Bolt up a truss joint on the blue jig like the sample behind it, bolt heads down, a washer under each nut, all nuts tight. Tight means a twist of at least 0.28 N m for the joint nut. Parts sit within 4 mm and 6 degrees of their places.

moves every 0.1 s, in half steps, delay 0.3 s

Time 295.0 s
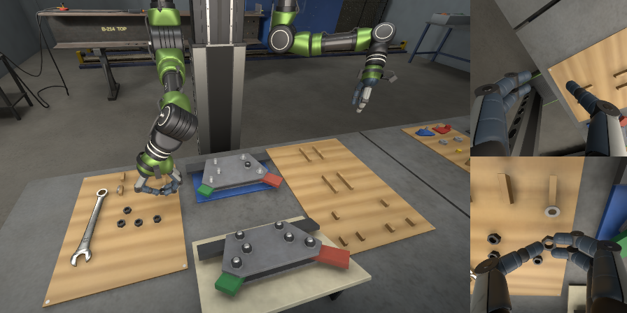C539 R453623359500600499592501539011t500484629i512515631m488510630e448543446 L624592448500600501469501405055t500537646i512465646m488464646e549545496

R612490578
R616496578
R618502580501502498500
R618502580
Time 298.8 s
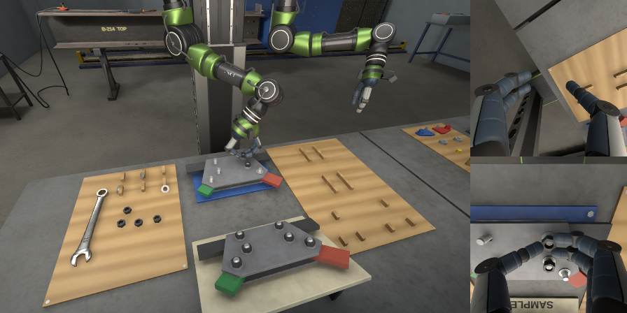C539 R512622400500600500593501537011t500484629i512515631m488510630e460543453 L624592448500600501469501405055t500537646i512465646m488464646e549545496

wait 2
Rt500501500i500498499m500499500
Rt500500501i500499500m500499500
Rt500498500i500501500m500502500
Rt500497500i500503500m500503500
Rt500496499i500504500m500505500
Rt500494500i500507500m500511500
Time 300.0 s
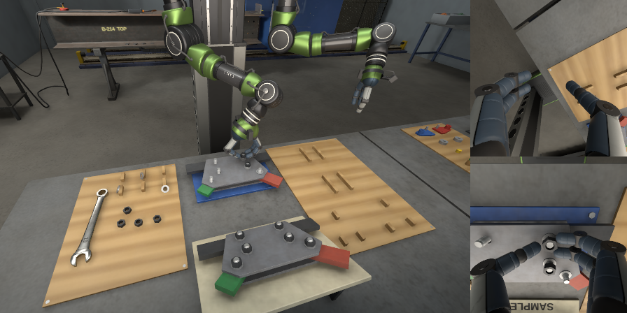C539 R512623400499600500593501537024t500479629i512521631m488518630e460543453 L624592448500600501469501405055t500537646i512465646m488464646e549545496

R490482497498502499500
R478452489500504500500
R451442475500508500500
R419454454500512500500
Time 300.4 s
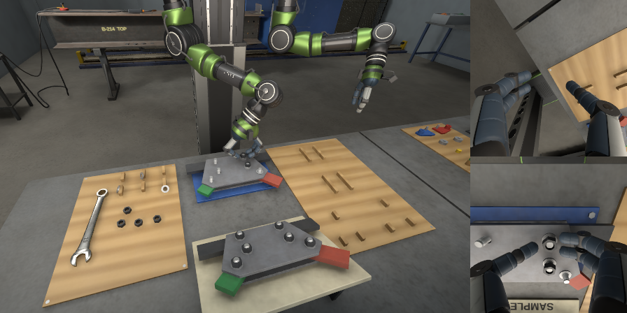C539 R512622400500600499593501537029t500477629i512523631m488522631e460543454 L624593448500600501469501405055t500537646i512465646m488464646e549545496

R391476439500514500500
R375490427500516500500
R370496424500518500500
R370498424500520500500
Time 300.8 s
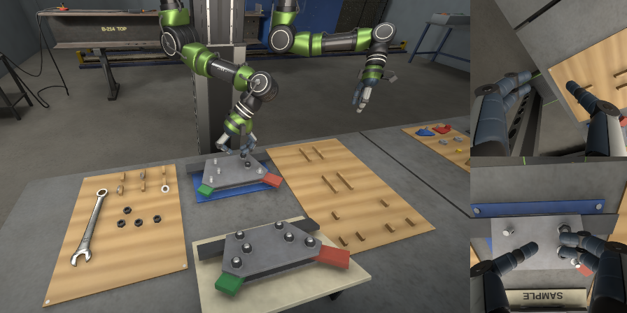C539 R504615395500600499594500533029t500477629i512523631m488523631e456544455 L624593448500600501469501405055t500537646i512465646m488464646e549545496

R373498423499520502500
R376498423499518502500
R374498422499518502500
R371498422499518502500
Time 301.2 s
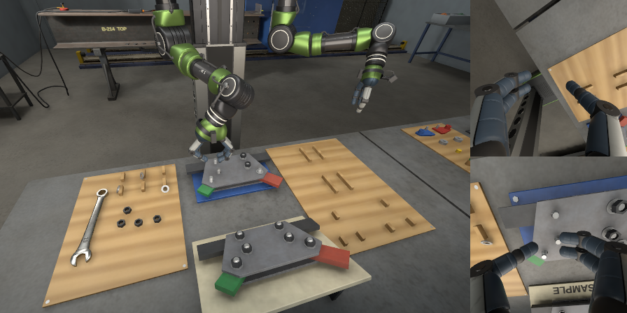C539 R482615382501600500598499522029t500477629i512523631m488523631e450545455 L624592448500600501469501405055t500537646i512465646m488464646e549545496

R371498422499520502500
R370496421499520502500
R371496422499518502500
R371498422499518502500
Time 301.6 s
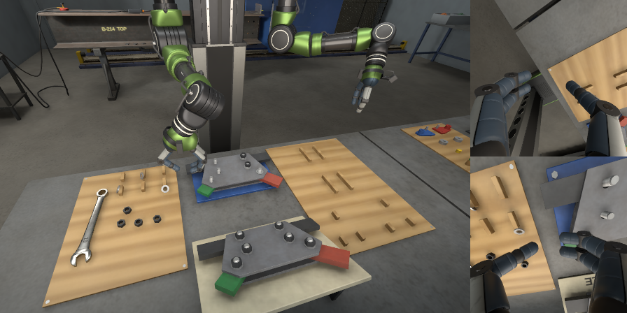C539 R465614371500600500599499513029t500477629i512523631m488523631e449544452 L624592448500600501469501405055t500537646i512465646m488464646e549545496

R374502425499518502500
R379510428499518502500
R398528439499516502500
R427554457
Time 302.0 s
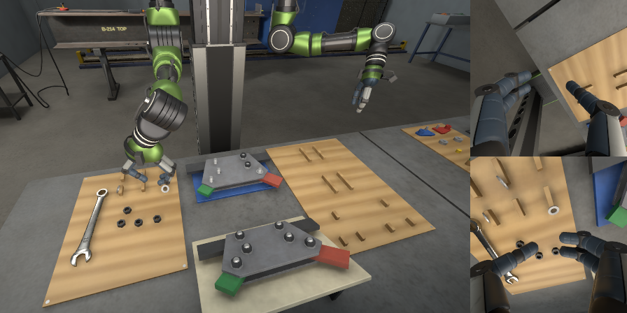C539 R442614356500600500600500502029t500477629i512523631m488523631e447542440 L624592448500600501469501405055t500537646i512465646m488464646e549545496

R458558477497506500500
R480542490
R492520497497502500500
hold
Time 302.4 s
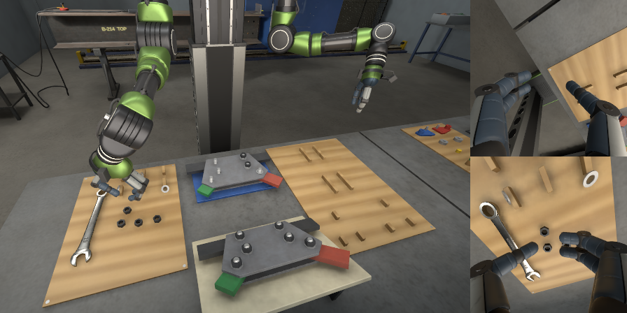C539 R430620349500600501600500495029t500477629i512523631m488523631e445539431 L624592448500600501469501405055t500537646i512465646m488464646e549545496

hold
hold
hold
R500518503
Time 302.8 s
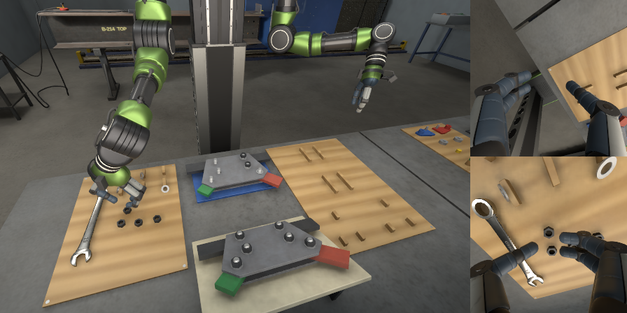C539 R428624348500600500600500494029t500477629i512523631m488523631e444538428 L624592448500600501469501405055t500537646i512465646m488464646e549545496

R501536506
R503546507
R501546506
R499540504
R499532502500500500500
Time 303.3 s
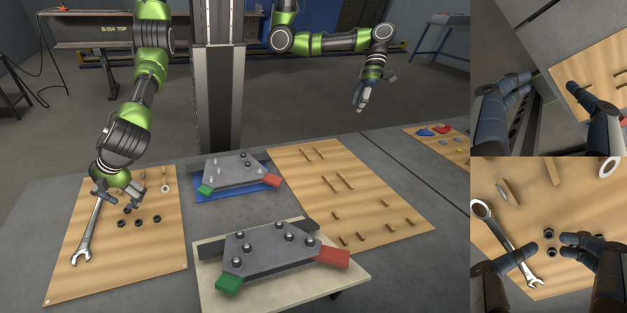C539 R428626348500600500600500494029t500477629i512523631m488523631e444538427 L624592448500600501469501405055t500537646i512465646m488464646e549545496

R499520502
hold
Rt500499501
Ri500499500
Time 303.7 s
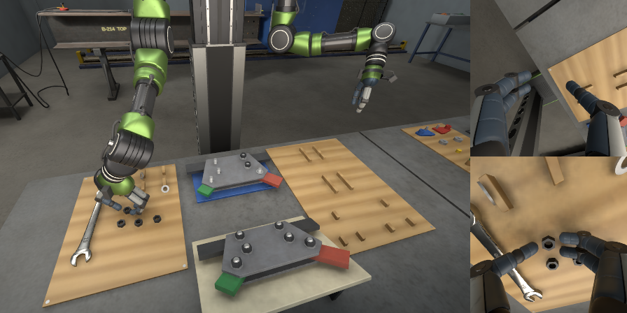C539 R428633348500600500600500494029t500477629i512523631m488523631e444536423 L624592448500600501469501405055t500537646i512465646m488464646e549545496

Rt500499502
hold
Rt500502502i500496500m500496500
Rt500504501i500495500m500495500
Ri500495500m500495500
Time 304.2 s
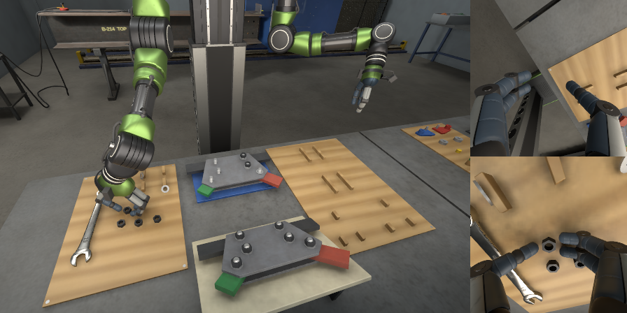C539 R428634348499600500600500494028t500477629i512522631m488523631e444535422 L624592448500600501469501405055t500537646i512465646m488464646e549545496

Rt500504501i500495500m500495500
Rt500504501i500495500m500495500
R502498504t500504501i500495500m500495500
R502492504t500504501i500495500m500495500
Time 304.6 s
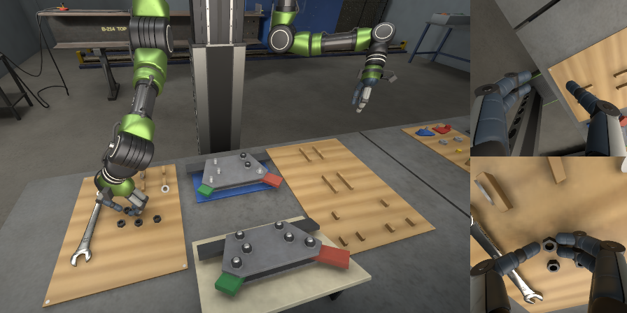C539 R428634348499600500600501494019t500481629i512517631m488517631e444535422 L624592448500600501469501405055t500537646i512465646m488464646e549545496

R501484506t500499500i500500499m500499499
R500474503t500502498i500499498m500499498
R500444503t500503497i500498498m500498498
R508416506
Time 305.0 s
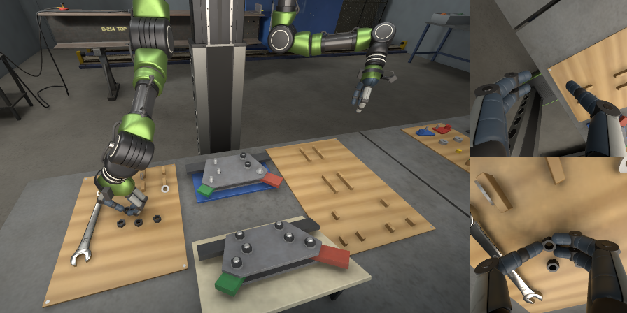C539 R428633348500600500600500494013t500483630i512513631m488513631e444536423 L624592448500600501469501405055t500537646i512465646m488464646e549545496

R537410514500498500500t500503499
R571422529502496501500
R600450540502494501500
R619474546501492498500
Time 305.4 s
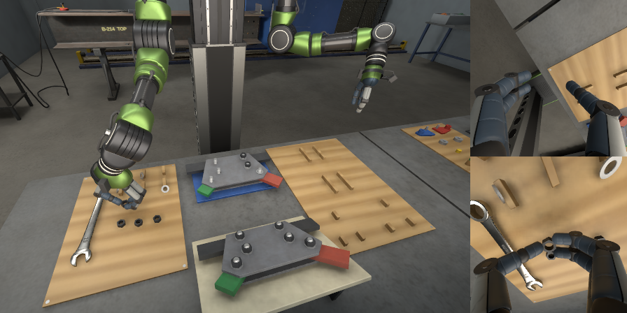C539 R429624348500600499600500494012t500484628i512513630m488513630e444538428 L624592448500600501469501405055t500537646i512465646m488464646e549545496

R630490549501492498500
R634498550501492498500
R640498549
R641498550501494498500
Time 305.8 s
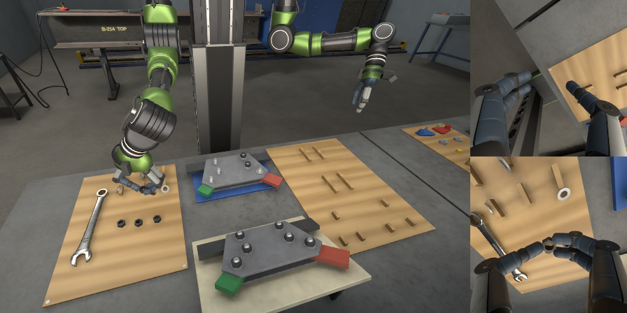C539 R444616354499600500600501497012t500484628i512513630m488513630e448541436 L624592448500600501469501405055t500537646i512465646m488464646e549545496

R641498550501492498500
R641498550501492498500
R639498550501492498500
R636500551501494498500
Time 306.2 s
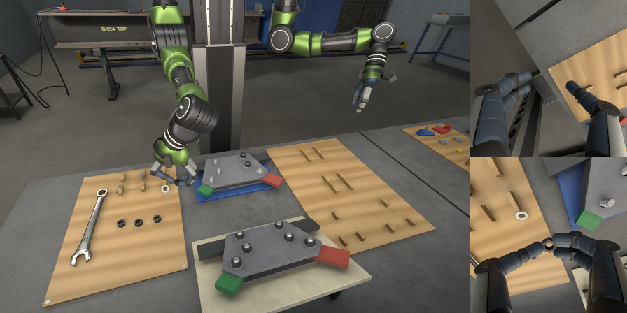C539 R467616361499600500600501501012t500484628i512513630m488513630e453542440 L624592448500600501469501405055t500537646i512465646m488464646e549545496

R636500551501494498500
R637502549501492498500
R639502550501492498500
R639502550500492497500
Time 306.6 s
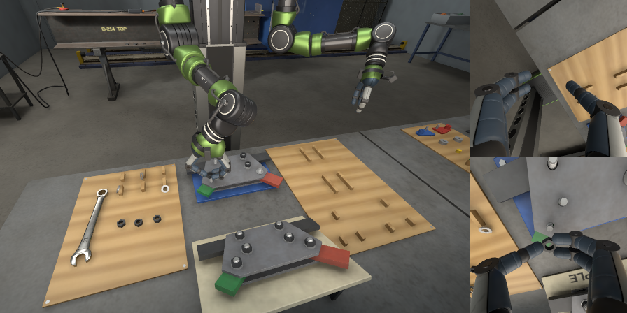C539 R489616369499600500600501505012t500484628i512513630m488513630e459541440 L624592448500600501469501405055t500537646i512465646m488464646e549545496

R639500550500494497500
R631500545500494500500
R594498533
R553498519
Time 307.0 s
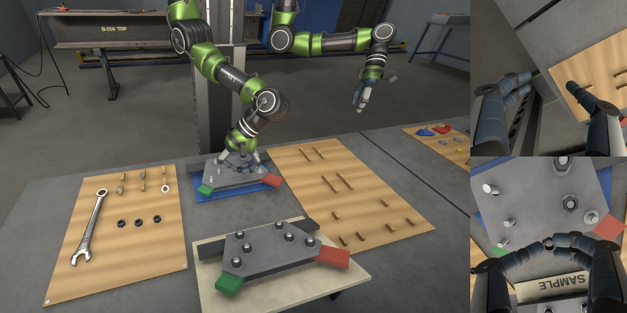C539 R514617378500600500600500510012t500484628i512513630m488513630e472537437 L624592448500600501469501405055t500537646i512465646m488464646e549545496

R520498510501498498500
hold
hold
hold
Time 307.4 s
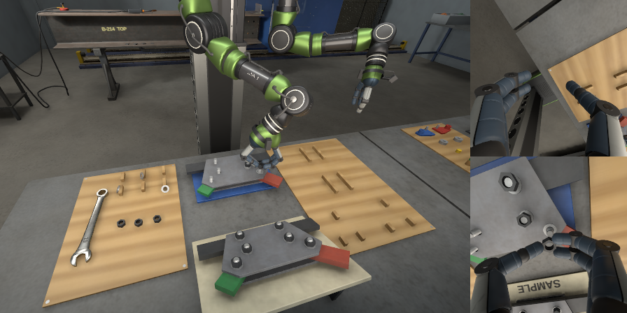C539 R526617382499600500599501511012t500484628i512513630m488513630e480533435 L624593448500600501469501405055t500537646i512465646m488464646e549545496

R495504506
R495512511
R494516515
R494516515
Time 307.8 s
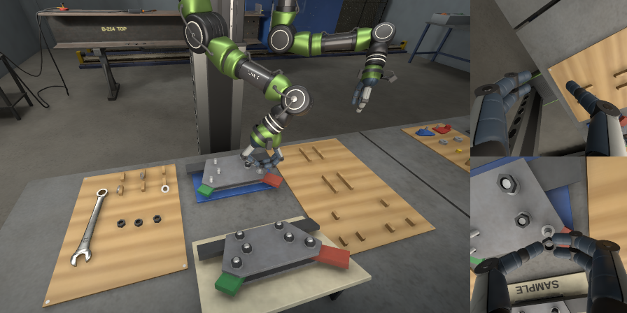C539 R526617382500600500599500512012t500484628i512513630m488513630e480533435 L624592448500600501469501405055t500537646i512465646m488464646e549545496

R495512511
hold
hold
hold
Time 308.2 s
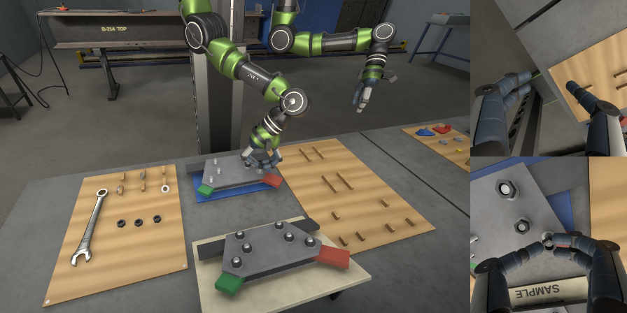C539 R526619384500600500599500512011t500484628i512513630m488513630e480533436 L624593448500600501469501405055t500537646i512465646m488464646e549545496

hold
R499500502
R497502500
R498504499
hold
R498504499
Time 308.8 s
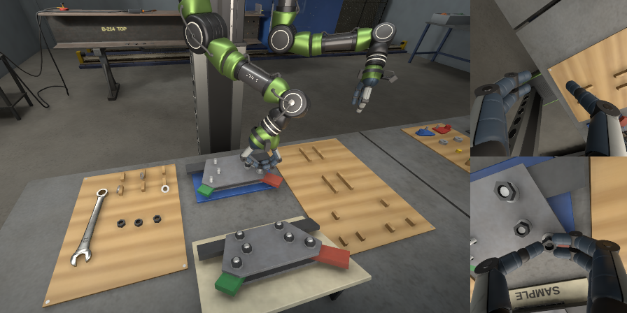C539 R526620384500600500599500512011t500484628i512513630m488513630e480533436 L624593448500600501469501405055t500537646i512465646m488464646e549545496

R497504498
R498504499
R497506500
R499506502
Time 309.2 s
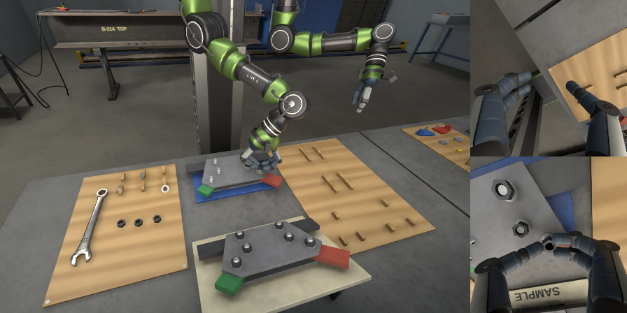C539 R526621384500600500599500512011t500485628i512513630m488513630e480533436 L624592448500600501469501405055t500537646i512465646m488464646e549545496

R498506503
R498504503
hold
hold
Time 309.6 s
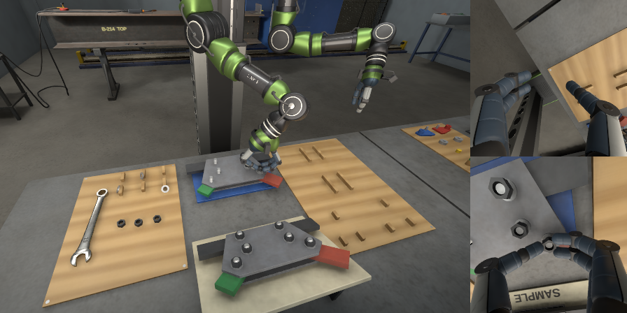C539 R526622384499600500599500512011t500484628i512513630m488513630e481533435 L624593448500600501469501405055t500537646i512465646m488464646e549545496

Rt500502499i500499500m500498500
Rt500501500m500499500
Rt500499500i500501500m500501500
Rt500498500i500503500m500502500
Rt500497500i500504500m500504500
Rt500496500i500505500m500505500
Rt500493500i500508500m500510500
Rt500495500m500507500
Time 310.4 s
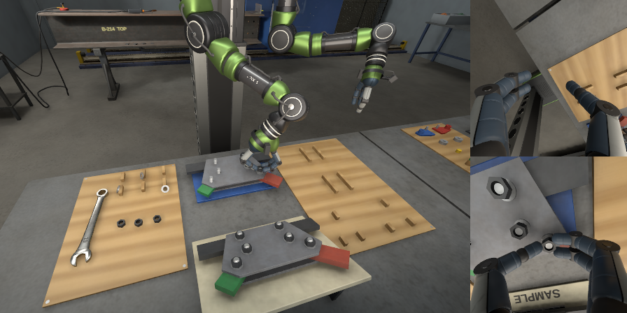C539 R526623384500600500599500512014t500483629i512514630m488514630e481533435 L624593448500600501469501405055t500537646i512465646m488464646e549545496

hold
hold
R497494500
R487466498
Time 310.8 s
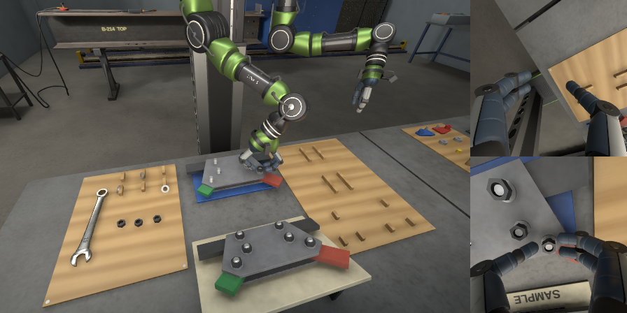C539 R526623384500600500599500512028t500476629i512521630m488523630e481533435 L624592448500600501469501405055t500537646i512465646m488464646e549545496

R472440495500500497500
R436442486500500493500
R401462480501500491500
R373480475501500488500
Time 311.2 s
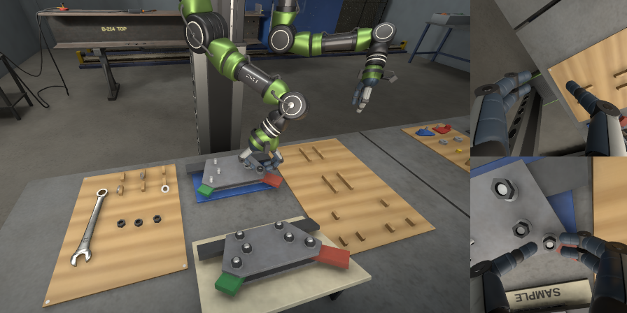C539 R524619383500600500599500512030t500476629i512523630m488524630e478534437 L624593448500600501469501405055t500537646i512465646m488464646e549545496

R359490473501500488500
R357494473500500490500
R357494473500500490500
R358496474500500490500
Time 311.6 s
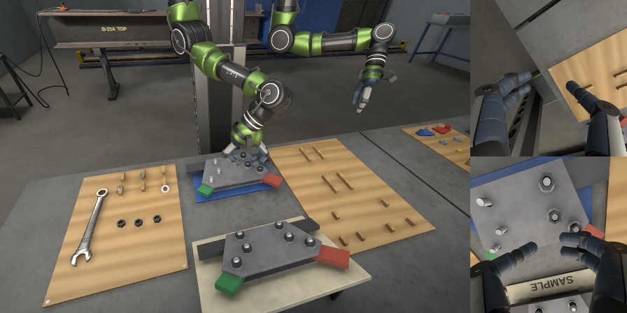C539 R510614380505600501599495512030t500476629i512523630m488524630e468539441 L624592448500600501469501405055t500537646i512465646m488464646e549545496

R359498473500500490500
R359500473500500490500
R359504473500500490500
R364514474500500490500
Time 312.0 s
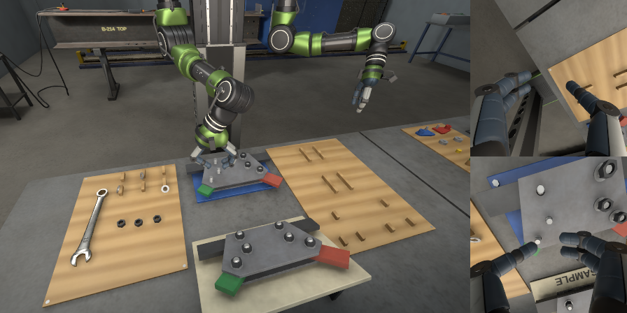C539 R488613375511599502599489512030t500476629i512523630m488524630e455543448 L624592448500600501469501405055t500537646i512465646m488464646e549545496

R374526476501502491500
R404548483
R438564490500500497500
R468554497498500499500
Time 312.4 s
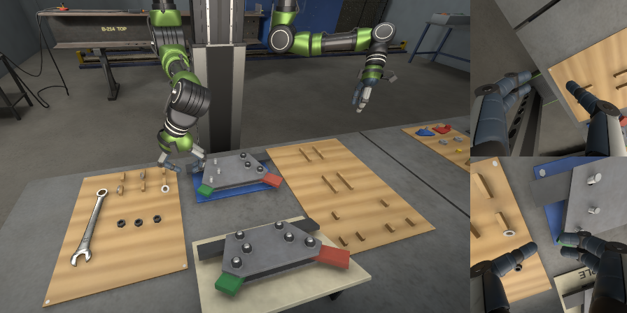C539 R464615370518598502598482512030t500476629i512523630m488524630e447545453 L624592448500600501469501405055t500537646i512465646m488464646e549545496

R486532499
hold
hold
hold
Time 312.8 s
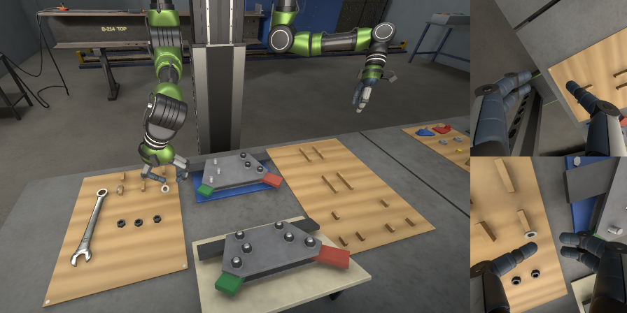C539 R457623369520598503597480511030t500476629i512523630m488524630e446545452 L624592448500600501469501405055t500537646i512465646m488464646e549545496

hold
R502514501
R503528502
R504536501
R504536501
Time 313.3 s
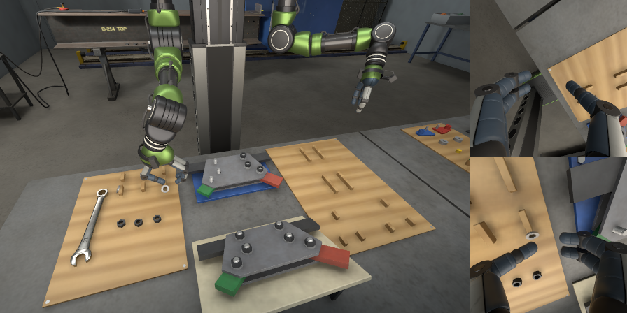C539 R456624369520598502597480511030t500476629i512523630m488524630e446545452 L624592448500600501469501405055t500537646i512465646m488464646e549545496

R503528500
R503522500
R501516496
R501512491
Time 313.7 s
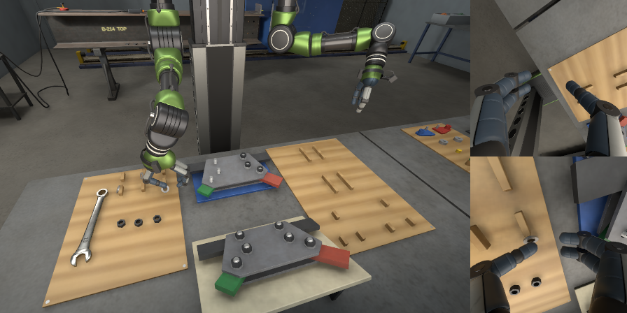C539 R457629368520598502597480511030t500476629i512523630m488524630e447544449 L624592448500600501469501405055t500537646i512465646m488464646e549545496

R502510487t500498501
R502510484t500497502
R500508483t500496503
R499502484
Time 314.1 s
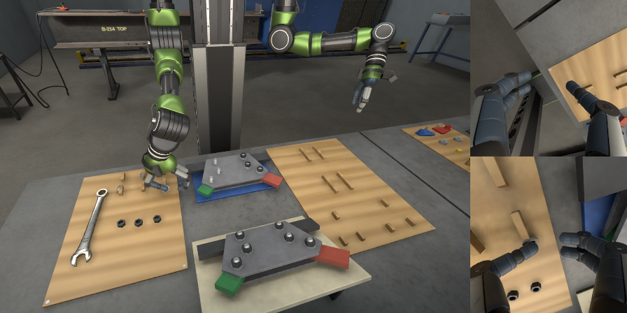C539 R457632368519598502597481511028t500478627i512523630m488524630e447544447 L624592448500600501469501405055t500537646i512465646m488464646e549545496

R501490488
R499480494499498502500t500497502
R492468497500496507500i500501501
R482462502498492516500t500500499
